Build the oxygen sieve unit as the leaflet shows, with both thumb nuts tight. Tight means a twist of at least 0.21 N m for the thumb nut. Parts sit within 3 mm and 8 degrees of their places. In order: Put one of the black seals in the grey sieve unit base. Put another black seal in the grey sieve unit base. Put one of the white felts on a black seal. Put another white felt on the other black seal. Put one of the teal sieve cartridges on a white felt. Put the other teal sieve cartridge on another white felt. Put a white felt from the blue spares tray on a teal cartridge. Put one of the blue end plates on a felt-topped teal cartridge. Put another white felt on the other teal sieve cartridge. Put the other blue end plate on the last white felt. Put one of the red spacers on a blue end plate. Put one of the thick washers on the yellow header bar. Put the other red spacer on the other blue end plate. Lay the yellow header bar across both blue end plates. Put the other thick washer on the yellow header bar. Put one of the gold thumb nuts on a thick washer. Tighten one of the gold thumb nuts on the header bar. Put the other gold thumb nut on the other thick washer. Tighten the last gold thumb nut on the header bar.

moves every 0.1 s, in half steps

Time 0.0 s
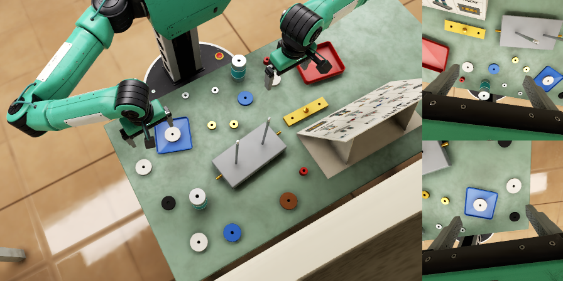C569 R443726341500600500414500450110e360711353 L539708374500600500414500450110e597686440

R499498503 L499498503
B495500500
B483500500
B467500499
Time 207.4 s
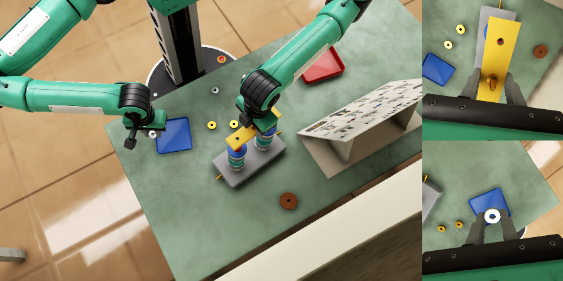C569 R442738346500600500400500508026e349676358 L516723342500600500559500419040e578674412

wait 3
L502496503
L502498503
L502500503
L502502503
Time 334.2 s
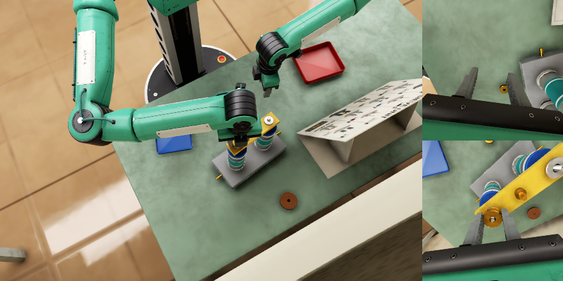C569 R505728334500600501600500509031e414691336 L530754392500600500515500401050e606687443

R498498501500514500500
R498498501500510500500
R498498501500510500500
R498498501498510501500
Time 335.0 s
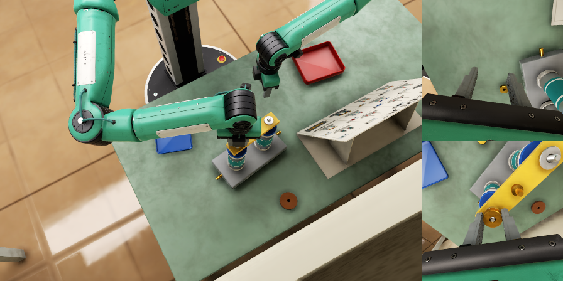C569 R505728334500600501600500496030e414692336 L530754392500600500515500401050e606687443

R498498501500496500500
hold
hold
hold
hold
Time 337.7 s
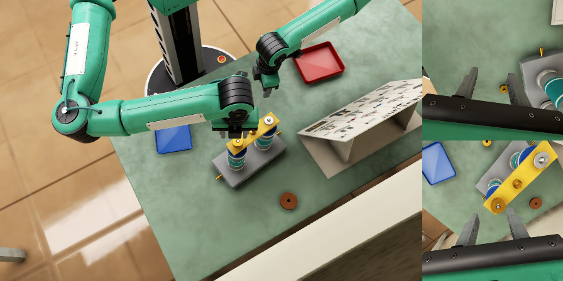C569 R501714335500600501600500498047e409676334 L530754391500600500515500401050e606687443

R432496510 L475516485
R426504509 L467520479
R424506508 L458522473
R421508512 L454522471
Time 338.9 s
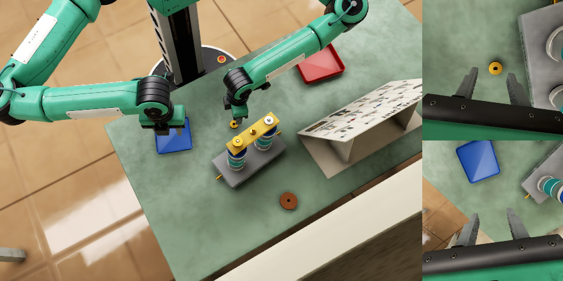C569 R455722341500600501600500498047e363677348 L506771375500600500515500401050e584700423

R443526519 L485534488
R451524516 L494530492
R460520512 L498522497
R469514511 L499516498
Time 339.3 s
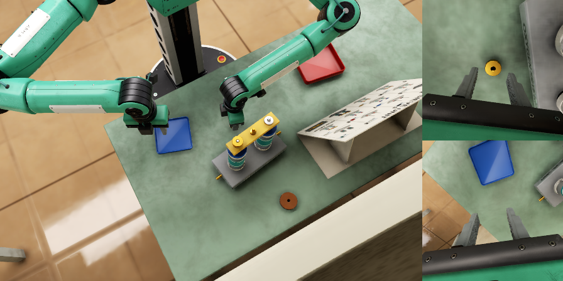C569 R444728344500600501600500498047e352677355 L504778372500600500515500401050e581704421

R480508509
R487504506
R493500504
hold
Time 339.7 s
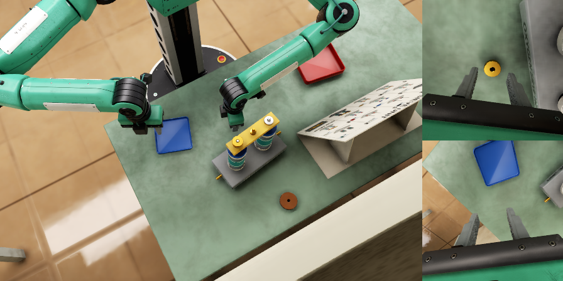C569 R441730345500600501600500498047e349676358 L504779372500600500515500401050e580704421

hold
R501498502
hold
L502502503
L502506503
L502512503
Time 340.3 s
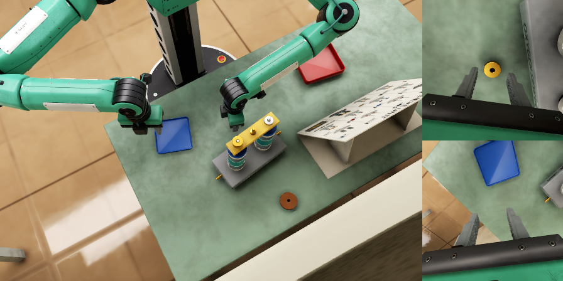C569 R441730345500600501600500498047e349676358 L504780372500600500515500401050e580705422

L502514503
L502518503
L503518501
L501516502
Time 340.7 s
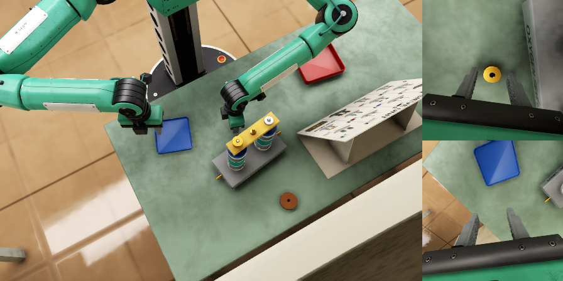C569 R441730345500600501600500498047e349676358 L504783372500600500515500401050e580706422

L501512502
L502508503
L502504503
hold
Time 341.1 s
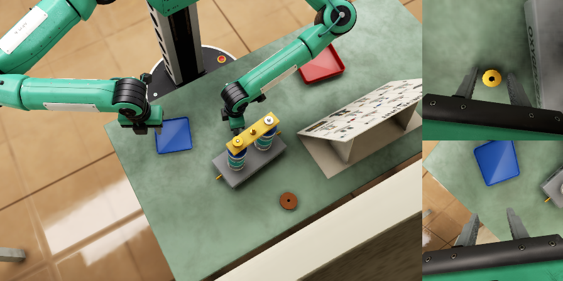C569 R441730345500600501600500498047e349676358 L505786372500600500515500401050e580707423

hold
hold
L501498502500500500469
hold
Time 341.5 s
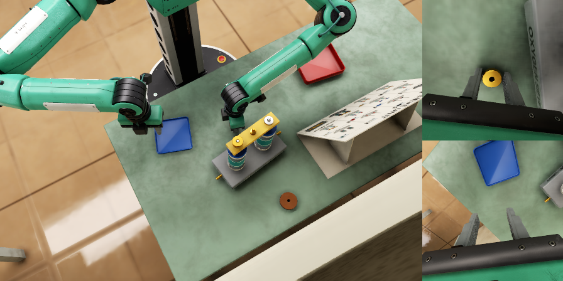C569 R441730345500600501600500498047e349676358 L505786372500600500515500401031e580707423

hold
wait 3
L498490501
L498478501
L498462504
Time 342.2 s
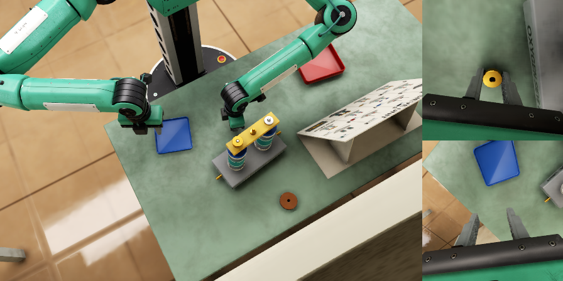C569 R441730345500600501600500498047e349676358 L504784372500600500515500401031e580707422

L500450507
L501434509
L503422508
L502416506
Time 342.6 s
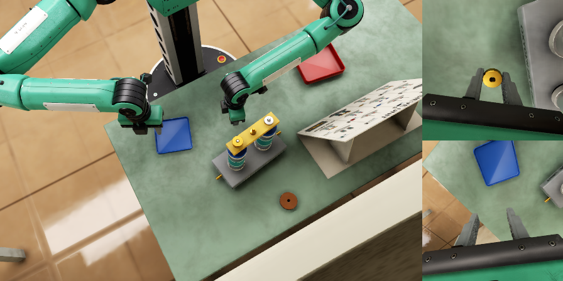C569 R441730345500600501600500498047e349676358 L505771373500600500515500401031e583700422

L501418504
L502420503
L504422502
L505418504
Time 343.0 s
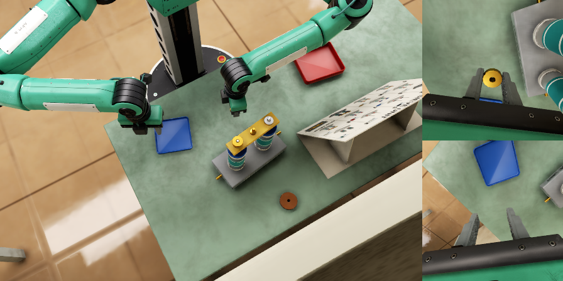C569 R441730345500600501600500498047e349676358 L505754373500600500515500401031e585692420

L507416503
L509418503
L513420501
L512420497
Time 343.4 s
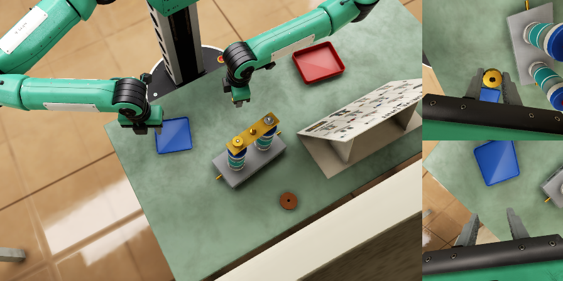C569 R441730345500600501600500498047e349676358 L507737373500600500515500401031e587682420

L508420494
L512424492
L517432489
L525442480
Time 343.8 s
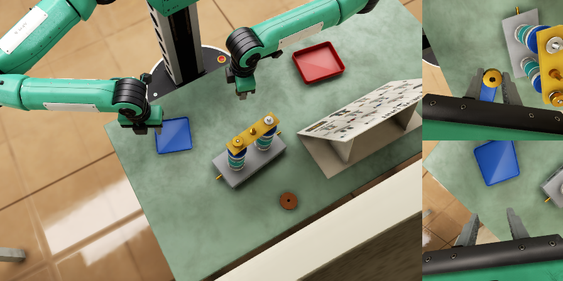C569 R441730345500600501600500498047e349676358 L509722371500600500515500401031e588674420

L533450470
L540464459
L543476449
L549486448
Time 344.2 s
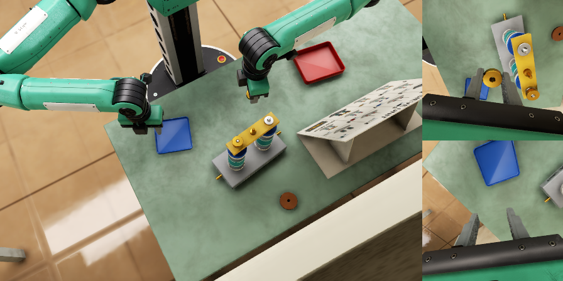C569 R441729345500600501600500498047e349676358 L517714362500600501515501401031e589669420

L552490448
L547502456
L538516467
L525528480
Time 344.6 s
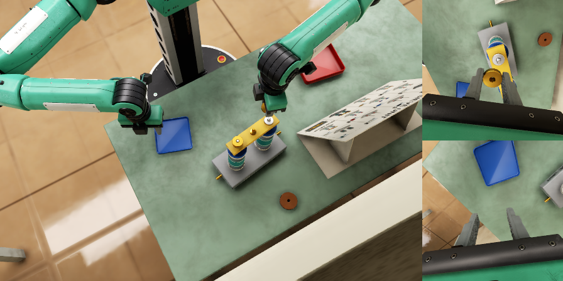C569 R441730345500600501600500498047e349676358 L526714353500600501515501401031e589669421

L515530487
L509524496
L504514502
L503508505
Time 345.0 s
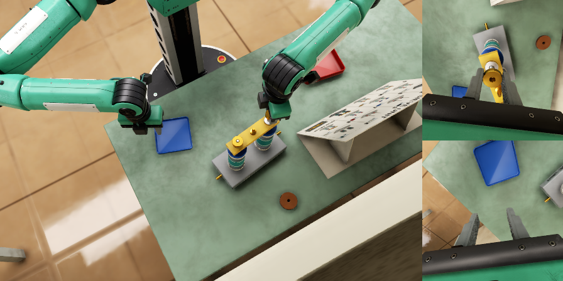C569 R441730345500600501600500498047e349676358 L529720350500600500515500401031e590672421

L501508504
L501506504
L501504504
L499504503
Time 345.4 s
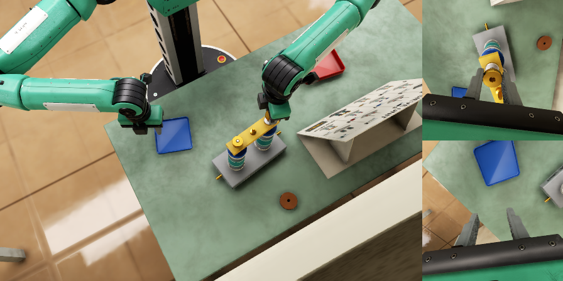C569 R441730345500600501600500498047e349676358 L529722351500600500515500401031e590673421

hold
L499500503
hold
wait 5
L499500503
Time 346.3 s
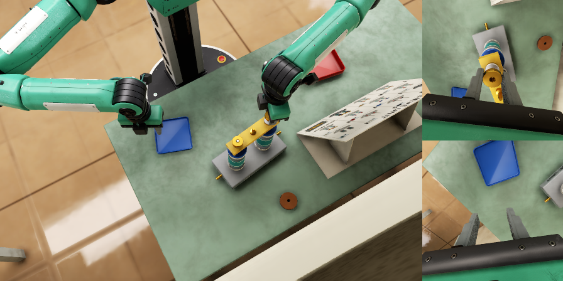C569 R441730345500600501600500498047e349676358 L529722351500600500515500401031e590673421

hold
L501502504
L501502504
hold
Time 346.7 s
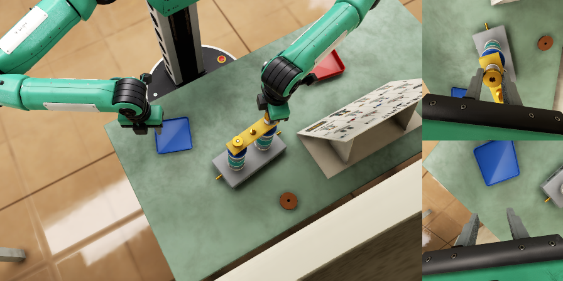C569 R441730345500600501600500498047e349676358 L529723351500600500515500401031e590674421

L501500502
L501502502
L499502503
L501502504
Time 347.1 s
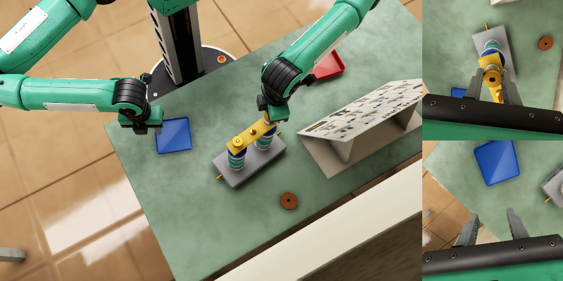C569 R441730345500600501600500498047e349676358 L529724351500600500515500401031e590674421

L501502504
hold
L501500502
L501502502
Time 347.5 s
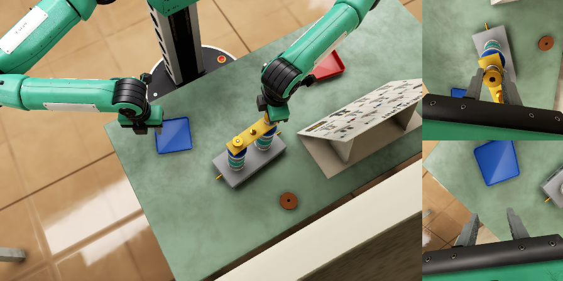C569 R441730345500600501600500498047e349676358 L529725351500600500515500401031e590674421

hold
L501502504
L501502504
L501502502
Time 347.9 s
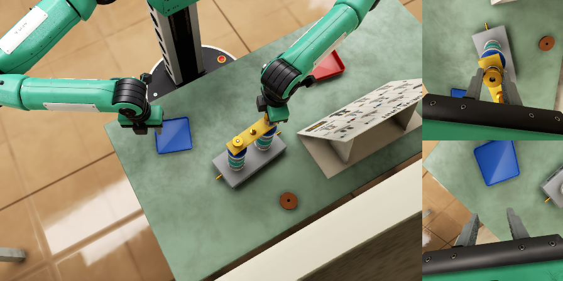C569 R441730345500600501600500498047e349676358 L529726351500600500515500401031e590675421

L501500502
L499502503
hold
L502502503
L499498503
hold
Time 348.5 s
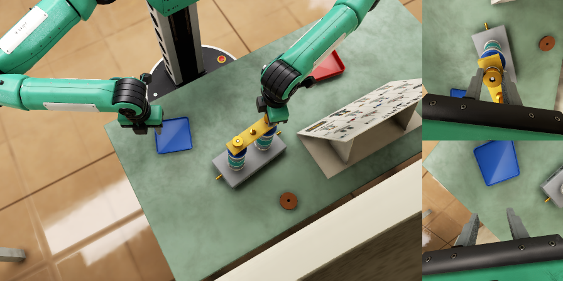C569 R441729345500600501600500498047e349676358 L529726351500600500515500401031e590675421

hold
hold
hold
L501498502500506500500
L501500502500520500500
